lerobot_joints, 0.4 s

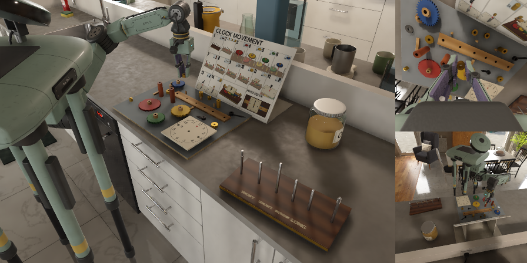R joints 6 114 72 88 -115 -106 -83, 505 -409 152, 0 -1 -100, -32 -95 1, 16. Torso joints 615. Base. Camera -655 -595 719, 79 10 -60, 9 -99 -5
{"j1.pos": 6.2, "j2.pos": 114.1, "j3.pos": 72.3, "j4.pos": 88.5, "j5.pos": -114.6, "j6.pos": -106.4, "j7.pos": -83.3, "grip.pos": 13, "t1.pos": 615.2, "forward.pos": 0.0, "left.pos": 0.0, "turn_left.pos": 0.0}

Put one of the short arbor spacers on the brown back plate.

{"j1.pos": 6.2, "j2.pos": 114.1, "j3.pos": 72.3, "j4.pos": 88.5, "j5.pos": -114.7, "j6.pos": -106.4, "j7.pos": -83.3, "grip.pos": 6, "t1.pos": 615.1, "forward.pos": -42.1, "left.pos": -32.4, "turn_left.pos": -5.4}
